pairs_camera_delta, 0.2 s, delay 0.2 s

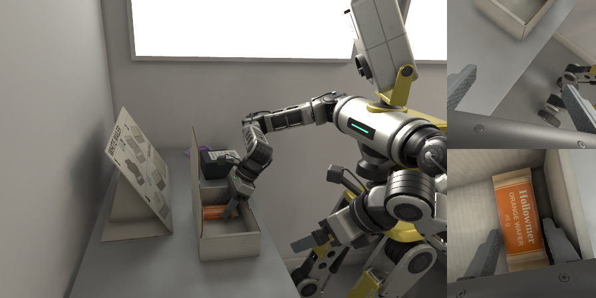R -1 182 909, -51 82 26, -18 -39 90, 54. L 189 172 594, -40 49 77, 80 -21 56, 110. Base. Camera 551, 3 -92 -39

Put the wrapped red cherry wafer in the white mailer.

R: position x=+1 y=-35 z=-15 rotation rx=+0.0 ry=+0.0 rz=-0.1 | base forward=+0 left=+0 turn_left=+0.0
